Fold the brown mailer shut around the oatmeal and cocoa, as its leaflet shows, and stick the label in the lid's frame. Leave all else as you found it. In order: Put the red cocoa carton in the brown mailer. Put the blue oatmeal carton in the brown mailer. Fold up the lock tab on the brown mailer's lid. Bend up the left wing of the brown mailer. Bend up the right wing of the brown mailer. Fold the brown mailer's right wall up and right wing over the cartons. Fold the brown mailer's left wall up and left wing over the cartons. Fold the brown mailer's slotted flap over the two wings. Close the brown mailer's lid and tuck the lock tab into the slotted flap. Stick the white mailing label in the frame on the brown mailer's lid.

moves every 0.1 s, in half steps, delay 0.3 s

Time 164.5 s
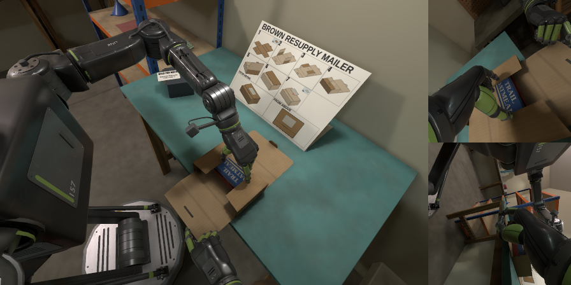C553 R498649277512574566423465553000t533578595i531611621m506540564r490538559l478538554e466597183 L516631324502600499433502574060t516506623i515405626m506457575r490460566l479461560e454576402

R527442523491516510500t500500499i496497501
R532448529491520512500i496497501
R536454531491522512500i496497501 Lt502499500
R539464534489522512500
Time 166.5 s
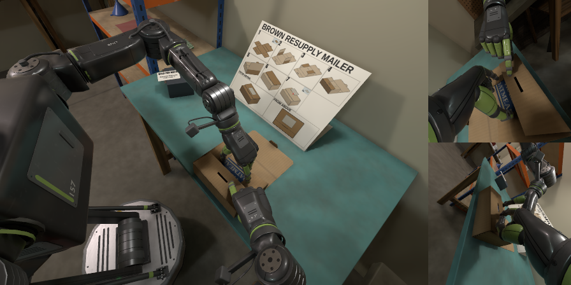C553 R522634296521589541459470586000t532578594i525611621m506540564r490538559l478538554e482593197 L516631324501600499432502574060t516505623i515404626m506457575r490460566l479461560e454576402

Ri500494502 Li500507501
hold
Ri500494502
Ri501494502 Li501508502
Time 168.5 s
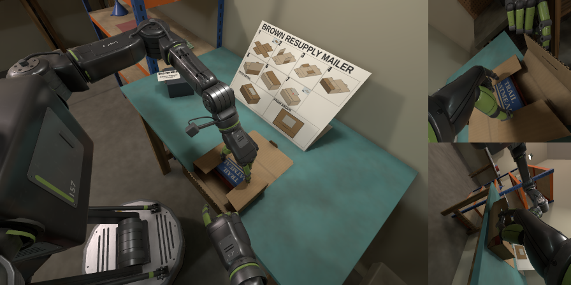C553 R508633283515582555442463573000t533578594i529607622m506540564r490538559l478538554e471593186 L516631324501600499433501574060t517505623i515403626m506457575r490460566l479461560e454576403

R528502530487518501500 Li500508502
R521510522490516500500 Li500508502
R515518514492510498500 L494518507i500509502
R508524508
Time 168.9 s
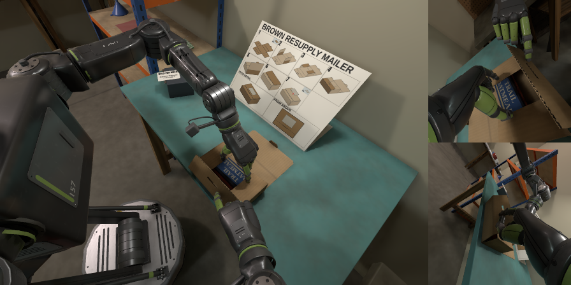C553 R515632290519587546454467582000t533578594i529611621m506540564r490538559l478538554e477592191 L516631324501600499433502574060t517505623i515403626m506457575r491460566l479461560e454576403

R505528505496502499500 Li500508501
R501528504i501495502
R499526504e503498503 Li500507501
R499522504i502493503e503498503
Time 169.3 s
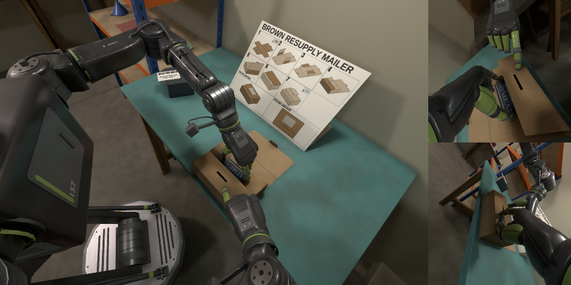C553 R518635292521589541459470586000t533578594i528614620m506540564r490538559l478538554e479593193 L516631324501600499433502574059t517505623i515404626m506457575r491460566l479461560e454576403

Ri502492503
Ri502491503
Ri502490504
Ri503490504
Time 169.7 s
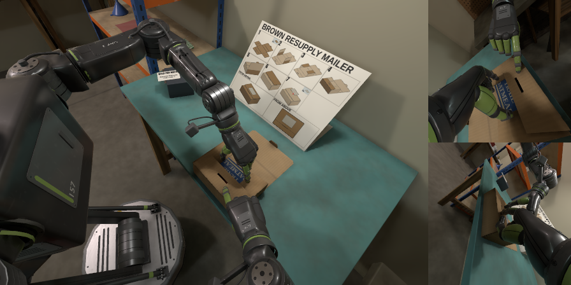C553 R519637292521588542460468586000t533578594i528616619m506540564r490538559l478538554e479594193 L516631324501600499433502574059t516505623i515404626m506457575r490460566l479461560e454576403

Ri502487505
Ri503488504
Ri503487504
hold
Ri502485505
Ri502484506 L497516505
Ri502483506 L497512505
L497504505501498502500
L497490505
Ri502483505 L501474506501496502500i501507501
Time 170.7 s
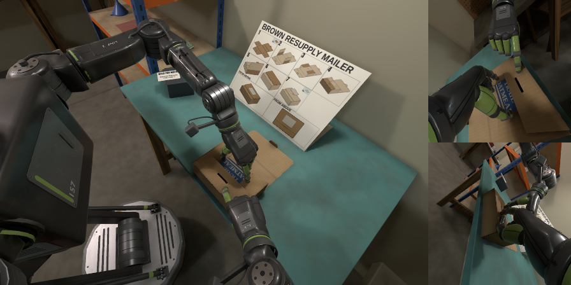C553 R519637293520588543460467586000t533578594i529614619m506540564r490538559l478538554e479594193 L516631325501600499433501574059t516504623i515403626m506457575r490460566l479461560e454576403

Ri502483506 L504462507500490500500i500498500
Ri502482506 L506460508500482498500t498503501i500490498
L510466511500474498500i499489498
R498520500i501481506 L516474512499468496500t498503501i500492498
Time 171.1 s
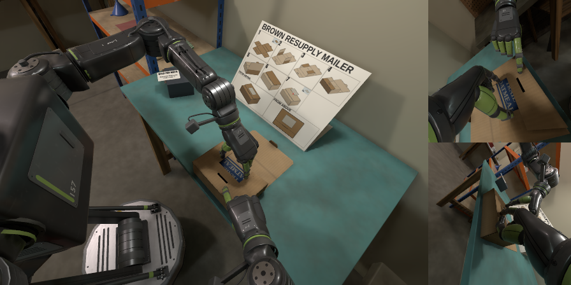C553 R519637293520588543460467586000t533578594i529614620m506540564r490538559l478538554e479594193 L516627326500600500430500571056t518505623i516410627m506457575r491460566l479461560e453573403

Ri501480506 L515482514499464496500t499501500i500496499e499474496
L515484516501462496500
Ri501480506 L517484515501462496500
Ri501479506 L517484515499462496500
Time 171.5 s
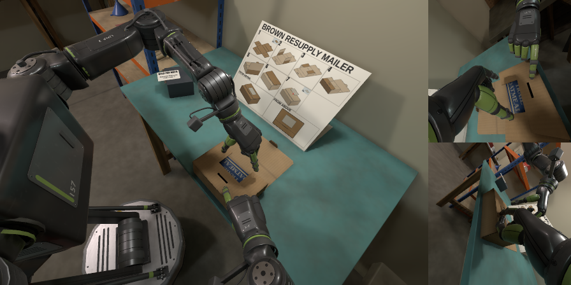C553 R519636293520588543460467586000t533578594i529613620m506540564r490538559l478538554e479594193 L519621328503600500415503553066t516509624i515399625m506457575r490460566l479461560e453568403

L515486516499464496500
L515486516501464496500
Ri501478506 L515484514501462496500
L519488515499462496500e509482482
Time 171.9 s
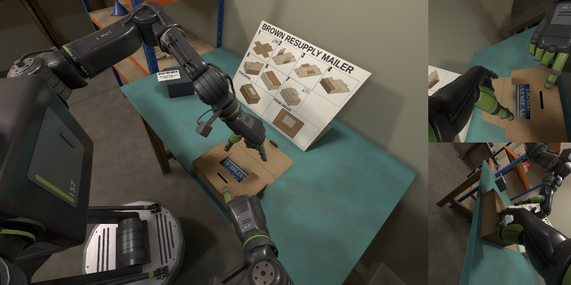C553 R519636293520588543460467586000t533578594i529613620m506540564r490538559l478538554e479594193 L523618331506600501404506526066t515509624i515398625m506457575r491460566l479461560e454564401

L527496523499462496500
L537508532501462496500
Ri501478505 L550526541499464498500
Ri501477505 L562540550499464496500
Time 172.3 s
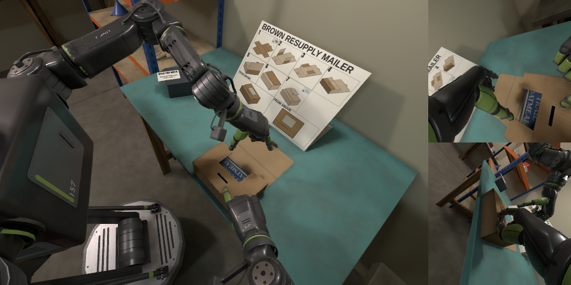C553 R519636293520588543460467585000t533578594i529612621m506540564r490538559l478538554e479594193 L528615335509600503400509497066t515509624i515398625m506457575r491460566l479461560e456561397

L569546556501462496500e524530471
Ri501476505 L571548557501464496500e525530465
L565546553499466496500e526534463
Ri500476506 L556540547499472496500e523534465
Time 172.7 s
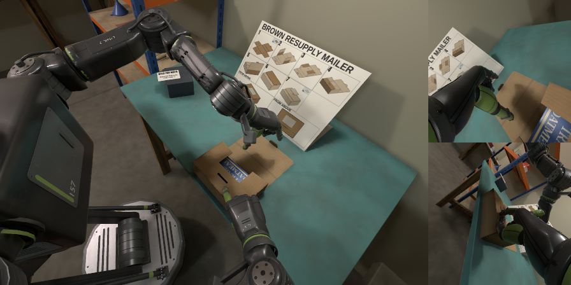C553 R519636293520588543460467585000t533578594i529612621m506540564r490538559l478538554e479594193 L541623345510599505406511469066t515509624i515398625m506457575r491460566l479461560e460567391

Ri500475506 L539526532501480496500
L522514518501488496500
Ri500474506 L508506508
L501502504
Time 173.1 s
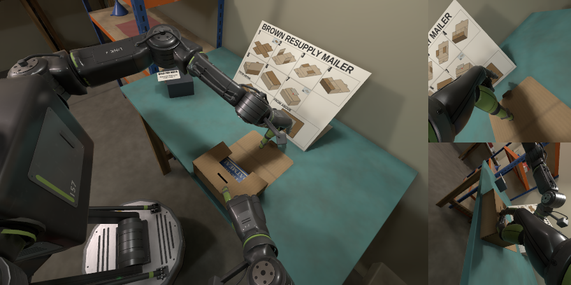C553 R519636293520588544460466585000t533578594i529612620m506540564r490538559l478538554e479594193 L553631355511599507415513450066t515509624i515398625m506457575r491460566l479461560e465574384

L500498502500500500500
Ri500473506 L500498502
hold
hold
